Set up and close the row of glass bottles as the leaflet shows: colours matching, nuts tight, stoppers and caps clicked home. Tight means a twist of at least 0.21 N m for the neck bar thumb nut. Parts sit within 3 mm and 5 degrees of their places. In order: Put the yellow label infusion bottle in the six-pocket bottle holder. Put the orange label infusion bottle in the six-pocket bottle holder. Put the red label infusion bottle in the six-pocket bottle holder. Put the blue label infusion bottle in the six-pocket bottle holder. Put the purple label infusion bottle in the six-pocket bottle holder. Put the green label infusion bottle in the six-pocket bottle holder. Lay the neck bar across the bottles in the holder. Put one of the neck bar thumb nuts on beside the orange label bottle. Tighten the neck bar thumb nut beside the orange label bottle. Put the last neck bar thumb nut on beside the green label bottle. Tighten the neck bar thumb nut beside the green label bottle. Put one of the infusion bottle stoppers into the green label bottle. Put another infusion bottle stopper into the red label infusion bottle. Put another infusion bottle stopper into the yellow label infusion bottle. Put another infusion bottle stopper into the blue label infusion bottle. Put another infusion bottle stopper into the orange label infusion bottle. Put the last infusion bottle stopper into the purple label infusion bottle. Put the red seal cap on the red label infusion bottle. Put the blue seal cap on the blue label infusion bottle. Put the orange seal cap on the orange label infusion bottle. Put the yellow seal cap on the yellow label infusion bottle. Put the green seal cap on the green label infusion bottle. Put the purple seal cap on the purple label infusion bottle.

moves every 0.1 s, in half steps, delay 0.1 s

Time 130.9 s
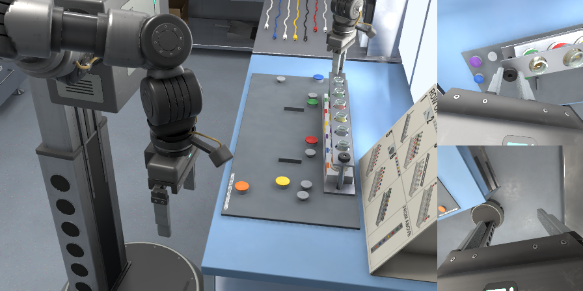C536 R483653418500600500472500404110e423567415 L595700636500600500436500423029e543606659

L500500502500608500500
L500500500500608500500e500500500
L500500500500608498500
L500500500500608500500
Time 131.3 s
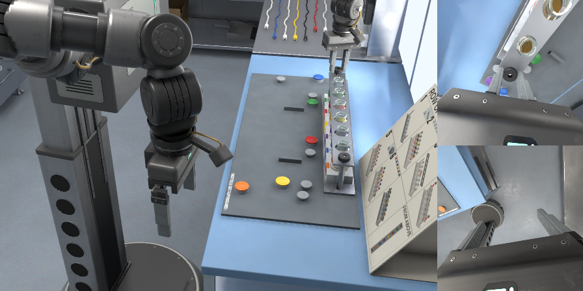C536 R483653418500600500472500404110e423567415 L595700636500600500400500492029e543606659

L500500500500602500500
L500500500500564498500
hold
L500498500500504500500
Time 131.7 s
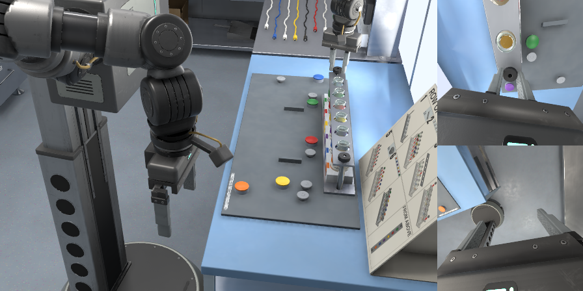C536 R484653418500600500472500404110e423567415 L595700636500600500412500548029e544604658

hold
hold
L500500500500500500514
L500500500500500500510
